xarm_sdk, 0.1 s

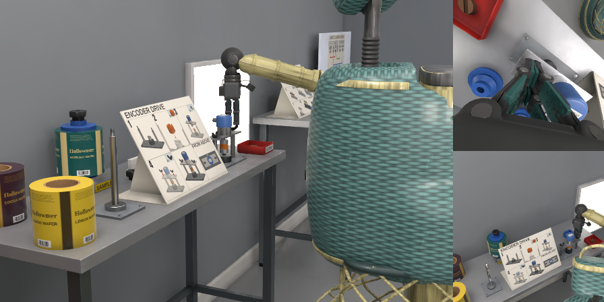R 560 -644 152, 0 0 -100, -13 99 0, 0. Camera 16 1580 519, 24 -95 -21, -97 -25 0
arm.set_servo_cartesian([560.1, -643.6, 152.1, 179.9, 0.0, -172.7])
arm.set_gripper_position(0)

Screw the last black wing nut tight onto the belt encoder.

arm.set_servo_cartesian([560.7, -643.6, 152.7, 179.8, 0.5, -172.7])
arm.set_gripper_position(213)
